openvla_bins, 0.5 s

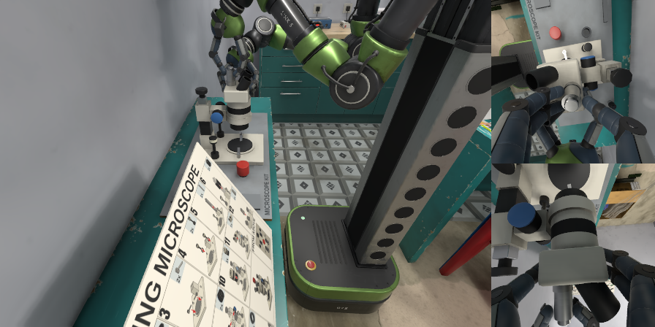R -24 -238 735, -5 96 -29, 100 4 -4, 65, tips 0 -41 144, 12 41 146, -12 41 146. L -46 -274 681, 1 79 62, -95 -18 25, 24, tips 0 21 145, 12 -20 147, -12 -19 147. Base. Camera 1279, -2 -79 -62

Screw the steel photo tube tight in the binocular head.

128 128 128 128 128 128 102 128 128 128 128 128 128 128 128 128 128 128 128 128 128 128 69 128 130 128 128 126 128 128 125 128 128 128 128
